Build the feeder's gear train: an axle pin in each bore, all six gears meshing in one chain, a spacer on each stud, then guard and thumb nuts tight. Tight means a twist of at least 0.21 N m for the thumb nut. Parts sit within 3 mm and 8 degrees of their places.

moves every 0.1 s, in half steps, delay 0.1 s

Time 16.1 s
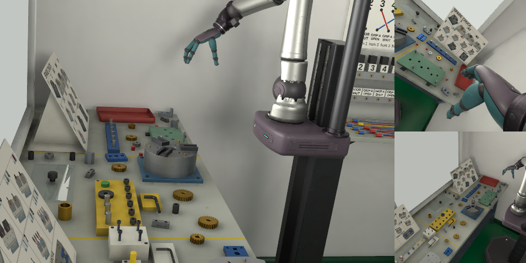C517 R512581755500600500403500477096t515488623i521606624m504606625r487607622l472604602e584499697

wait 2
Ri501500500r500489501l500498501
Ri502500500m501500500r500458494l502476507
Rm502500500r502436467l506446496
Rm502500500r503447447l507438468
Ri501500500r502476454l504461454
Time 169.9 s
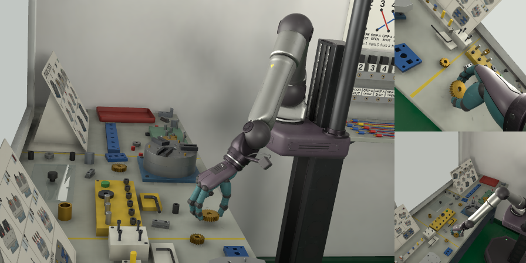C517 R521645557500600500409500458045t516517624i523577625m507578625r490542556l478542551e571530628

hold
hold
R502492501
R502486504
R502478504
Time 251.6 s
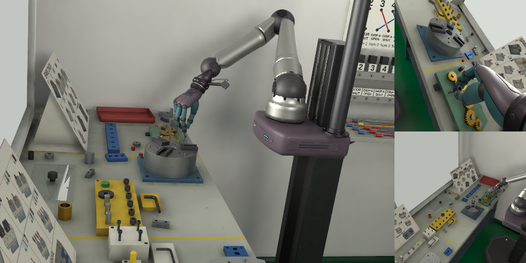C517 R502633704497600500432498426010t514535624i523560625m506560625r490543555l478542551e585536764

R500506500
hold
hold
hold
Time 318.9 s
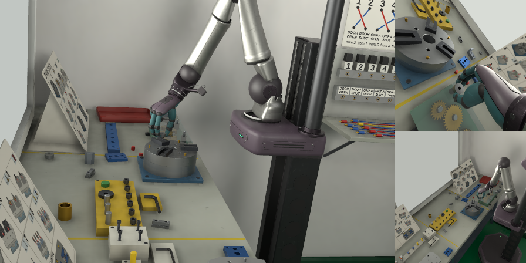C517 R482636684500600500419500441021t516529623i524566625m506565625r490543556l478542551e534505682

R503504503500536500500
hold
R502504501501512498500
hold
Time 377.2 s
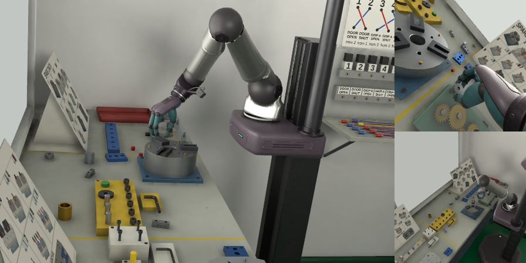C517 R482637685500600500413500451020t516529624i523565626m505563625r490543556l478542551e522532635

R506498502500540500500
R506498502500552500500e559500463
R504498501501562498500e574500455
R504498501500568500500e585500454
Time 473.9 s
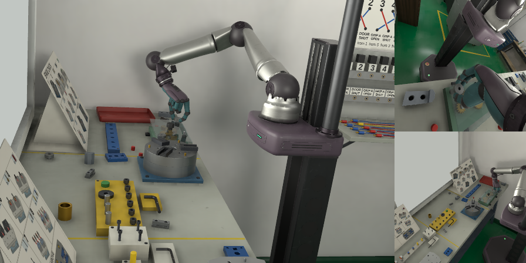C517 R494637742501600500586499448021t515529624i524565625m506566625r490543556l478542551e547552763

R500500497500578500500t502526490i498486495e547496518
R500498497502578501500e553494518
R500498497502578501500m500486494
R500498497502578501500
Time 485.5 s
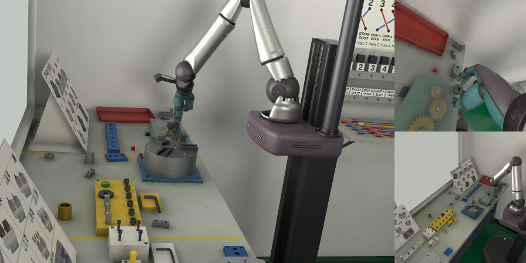C517 R494637741501600500503500600041t515519624i524575625m506575626r490540566l479539559e543510710

Rt500504500i500496500m500494500
Ri500496500m500495500
Rt500503500i500496500m500494500
R503500500t500504500i500496500m500494500
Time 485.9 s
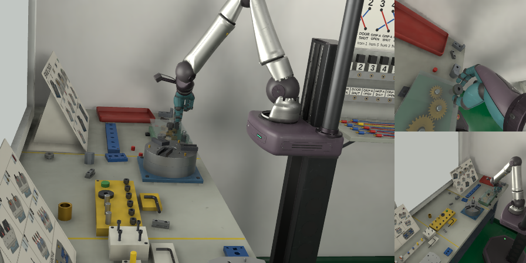C517 R494637741501600500503500600031t515523624i524570625m506568626r490540566l479539559e543510710

Ri500496500m500494500
Rt499504500i500496500m500499499
Rt499504500i500496500m500500499
Rt499500500i500501500m500498499
Rt501510498i499496499m499492498r500500499
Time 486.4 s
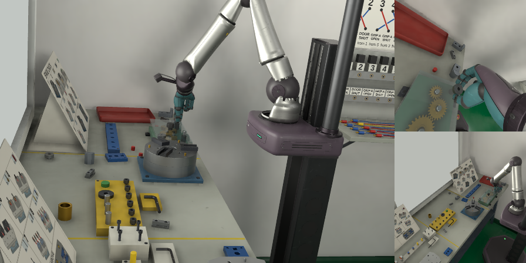C517 R494637741501600500503500600024t515527625i524566625m507565625r490540566l479539559e543510710

Rt502519494i498491497m499488496r500500497l500500497
Rt502520493i498490497m499488495l501500497
Rt502521493i499489497m500488495r500500497
Rr500500497l501501498
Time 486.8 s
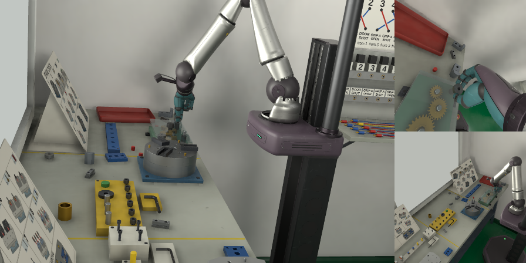C517 R494637741501600500503500600020t515529624i523565625m506563625r490540563l479539556e543510710

Rl500500498
Rr500500497l500500498
Rr500500497l500500498
hold
Ri498490497r500501497l500501498
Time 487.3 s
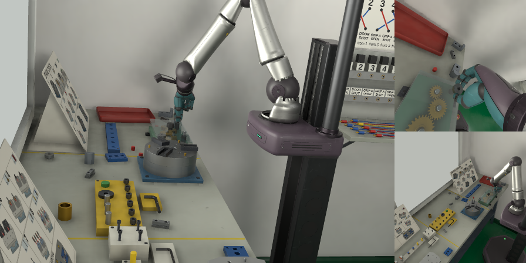C517 R495637741501600500503500600020t515529624i524565625m506563625r490540559l479540553e543510710

hold
hold
R500498500500508500500t503520494m499489496r500501499l500501499
R500498500500518500500
R501498498500524500500
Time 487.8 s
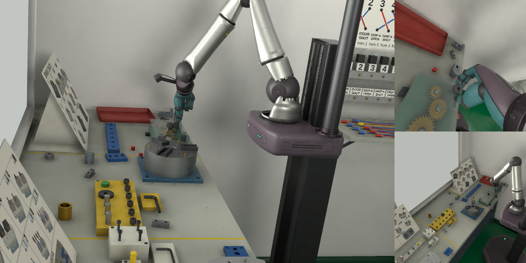C517 R494637741501600500507500600020t514528624i524565625m506563625r490542557l478541551e542511710

R501498498500528500500r499501499
R501498498500528500500t505523492i498489497m500487495
R501498498500530500500t506526491i498487496m500485494
R503498500500528500500t507528489i498486495m500484493
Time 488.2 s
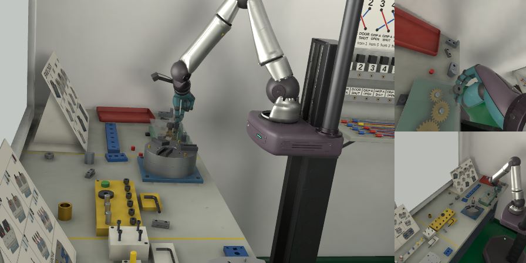C517 R494637741501600500522500598020t512529624i524564625m506563626r490542556l478542551e540512710

R501498498500530500500r500501500
R501498498500530500500t510528490i497487496
R501498498500528500500
R503498500500520500500
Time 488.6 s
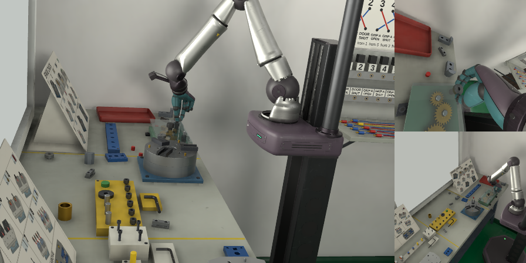C517 R494637741501600500535499594019t510529624i524563625m507564626r490543556l478542551e538513711

Rt513528489m498482492
hold
Rt515529489
hold
Rt516529489
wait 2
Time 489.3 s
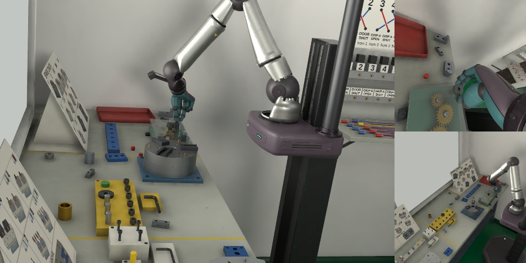C517 R494637741501600500541499591019t510529624i524563625m507564626r490543556l478542551e537514711

Rt509515496i499493498m499491497
Rt499500500i500499500m500499500
Rt500498500i500502500m500502500
Rt500496500i499504500m500504500
Rt503495500i499507500m500507499r500499502l500499501
Rt505495500i499507500r500500504l500499504
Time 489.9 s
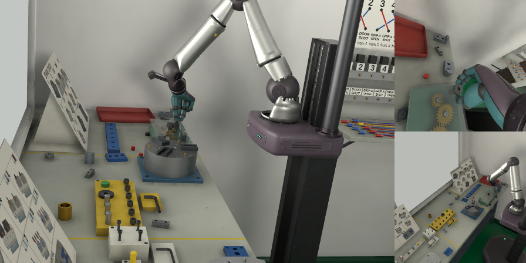C517 R494637741501600500541499591028t510525624i524568625m507568626r490543556l478541551e537514711

Rt504498500i500503500m500503499r500499505l500499503
Rt503500501m499500500r500499503l501499505
Rt502494501i500505500m499505500r500497504l500500503
Rr500498504l500500503
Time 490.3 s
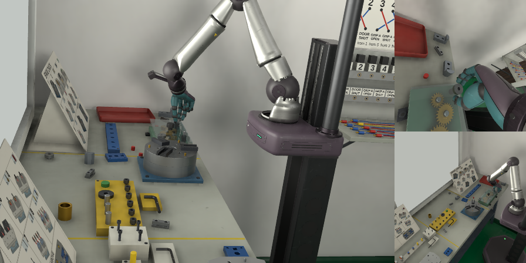C517 R494637741501600500541499591035t514522625i524572625m506572626r490541562l478540556e537514711

Rt501495500l500500502
Rr500500502
Rr500500502
Rl501500501
hold
Rl500499501
Rl500499501
hold
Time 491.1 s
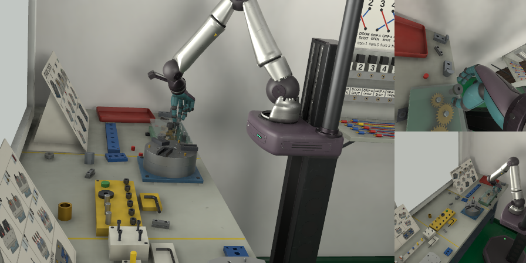C517 R494637741501600500541499591044t515517625i523577625m506577626r490540566l479539560e537514711

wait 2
R503492500
R503482500
R503466500
R501454498
R495446491500496500500
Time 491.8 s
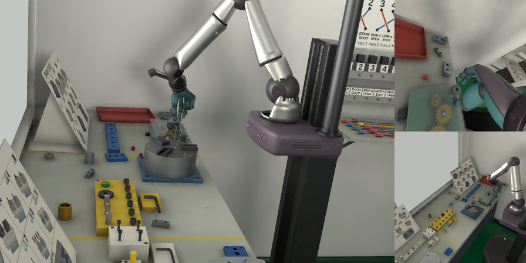C517 R494634741501600500541499591044t515517625i523577625m506577626r490540566l479539560e539513711

R487440481500490500500
R473448460500480500500
R462456440500470500500
R448464421499462502500
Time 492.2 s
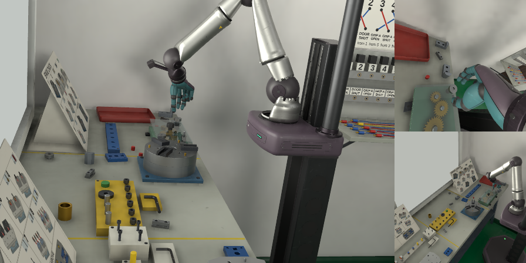C517 R491624736501600500533499594044t515517625i523577625m506577626r490540566l479539560e545509707

R443470412500456500500
R440474403500454500500
R439480398500454500500
R439484392499456502500
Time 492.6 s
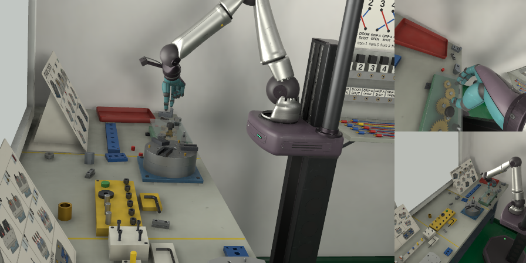C517 R482620723501600501512499599044t515517625i523577625m506577626r490540566l479539560e545508704

R440488391499458502500
R443490390499460502500
R444492392500460500500
R444492392500460500500
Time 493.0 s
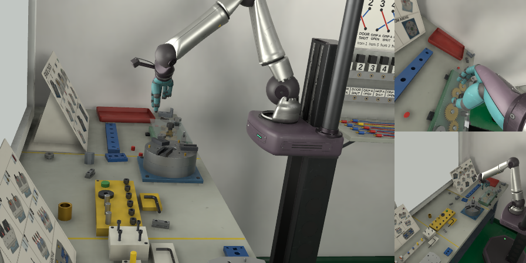C517 R472618705501600501489500599044t515517625i523577625m506577626r490540566l479539560e542509700

R443492390500460500500
R441492389499460502500
R440492391497460500500
R440492391497460500500
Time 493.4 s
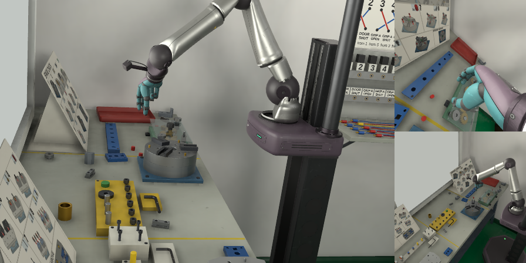C517 R462617688501600501467499594044t515517625i523577625m506577626r490540566l479539560e537512697

R440492393499460502500
R436496395499458502500
R431502399499456502500
R424510406500456500500
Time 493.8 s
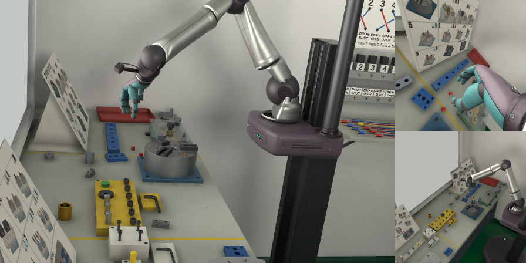C517 R452616670501600500446500584044t515517625i523577625m506577626r490540566l479539560e530516693

R421516411500454500500
R417520416499454502500
R415524414499454502500
R415524414499454502500
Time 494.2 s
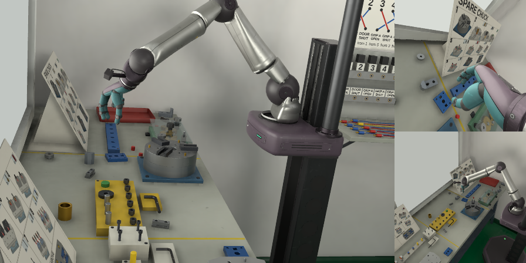C517 R437619654501600501424501565044t515517625i523577625m506577626r490540566l479539560e519526688

R414524416499454502500
R413524417499456502500
R410526423499458502500
R405536442499468502500
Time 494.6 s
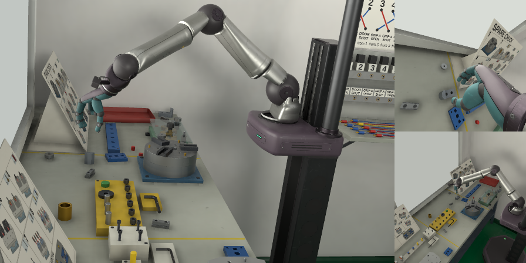C517 R422624640502600501411501545044t515517625i523577625m506577626r490540566l479539560e510537683

R400546467499480502500
R399552487
R405554499
R419554511
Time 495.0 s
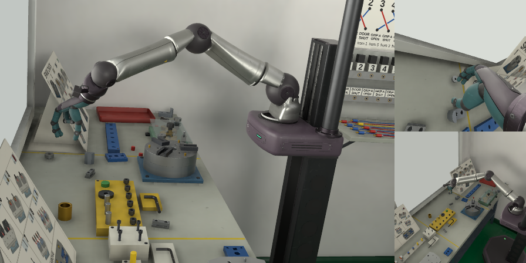C517 R408630635502600501407501537044t515517625i523577625m506577626r490540566l479539560e504550679

R435554519
R456552528
R472546531
R484538528
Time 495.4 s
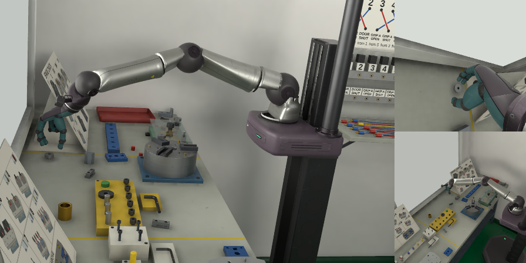C517 R397640638501600501407501537044t515517625i523577625m506577626r490540566l479539560e498567675

R491528524
R496516515
hold
hold
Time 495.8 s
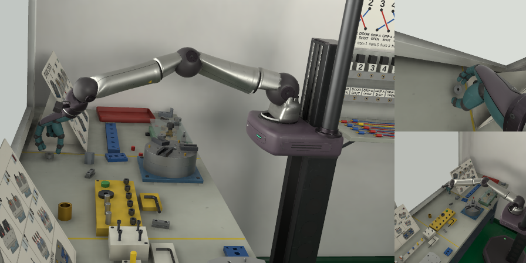C517 R396644641501600501407501537044t515517625i523577625m506577626r490540566l479539560e498570676

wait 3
R501500506
R501502508
R500506513
R499510517
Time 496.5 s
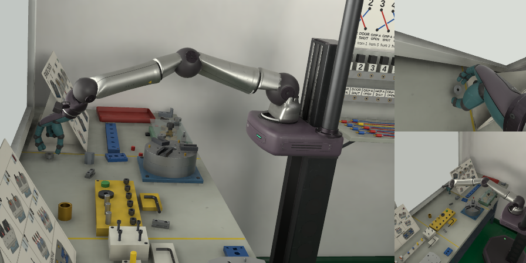C517 R396644641501600501407501537044t515517625i523577625m506577626r490540566l479539560e497570676

R499514517
R497518516
R500520510
R501520506
